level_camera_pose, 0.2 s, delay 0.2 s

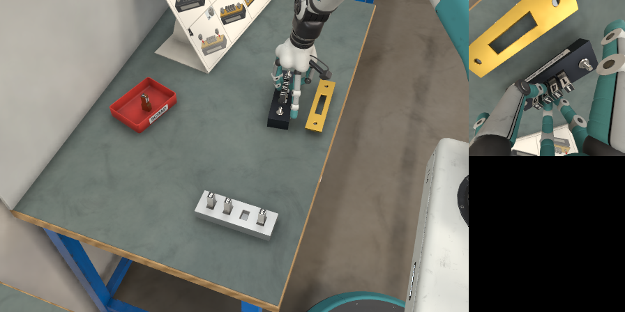R 136 871 903, -16 99 3, -96 -16 24, 16, tips 0 -14 145, 112 -36 130, 7 15 151, -8 15 150, -112 -36 130. Base. Camera 1783, 0 80 61, 100 0 0
R534718476484599503404484524016t500500500i500500500m500500500r500500500l500500500 B500500500

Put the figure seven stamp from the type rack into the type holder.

R534718476484599503404484524030t500490500i501499500m508506497r494507498l499500499
